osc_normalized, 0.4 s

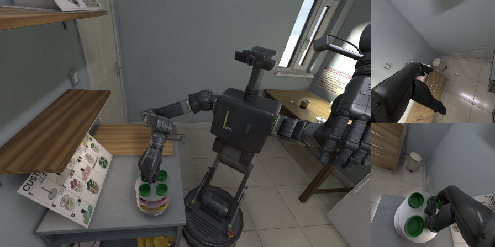R 488 -190 192, 0 -1 -100, 97 23 0, 21, tips 16 21 124, 16 70 125, 7 45 69, -10 41 63, -21 40 56. L 421 245 579, 0 0 -100, -100 0 0, 96, tips 15 12 123, 21 -106 124, 4 -106 125, -13 -107 122, -28 -104 102. Base. Camera 823 132 783, -72 -42 -56, -55 83 9

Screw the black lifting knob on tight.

[0.000, 0.002, 0.001, 0.000, 0.000, 0.000, 0.88, -0.078, 0.075, 0.005, 0.073, -0.075, 0.000, 0.000, 0.000, 0.000, 0.000, 0.000, 0.000, 0.000, 0.000, 0.000, 0.000, 0.000, 0.000, 0.000, 0.000, 0.000, -1.00, 0.000, 0.000, 0.000, 0.000, 0.000, 0.000, 0.000, 0.000, 0.000, 0.000, 0.000, 0.000, 0.000, 0.000, 0.000, 0.000, 0.000, 0.000]
